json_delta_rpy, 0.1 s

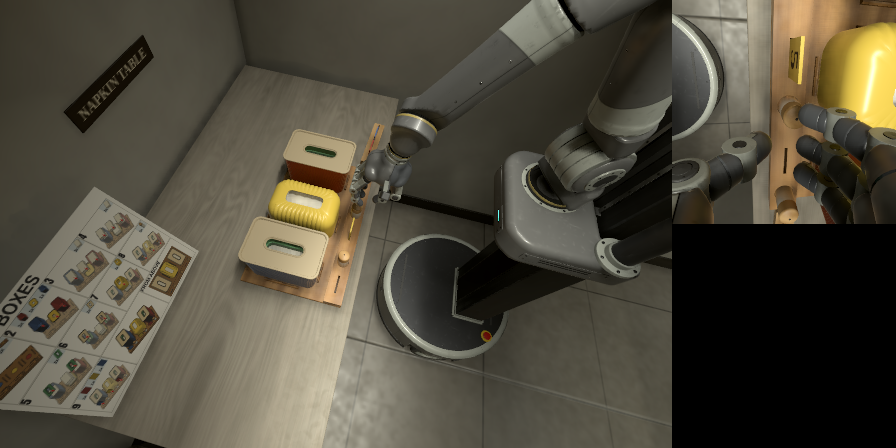R 474 59 146, 18 0 -98, 98 0 18, 21, tips 0 -23 176, 30 21 178, 0 21 178, -30 21 179. Base. Camera 489 553 836, 7 -48 -88, -96 -26 7

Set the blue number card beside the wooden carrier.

{"arm": {"position": {"x": 0.0, "y": -20.9, "z": 0.4}, "rotation": {"roll": -0.2, "pitch": 0.4, "yaw": -0.2}}}
